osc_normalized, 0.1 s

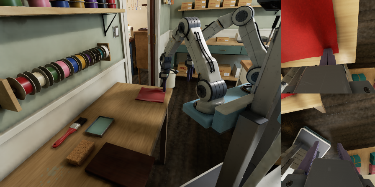R 629 -12 94, 0 0 -100, 49 -87 0, 50. L 689 166 16, -2 3 -100, 69 -72 -4, 0. Camera -152 741 537, 80 -36 -48, -43 -90 -4

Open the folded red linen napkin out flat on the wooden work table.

[0.000, 0.000, 0.000, 0.000, 0.000, 0.000, -0.25, 0.016, -0.005, 0.050, -0.023, -0.019, 0.000, 0.57]
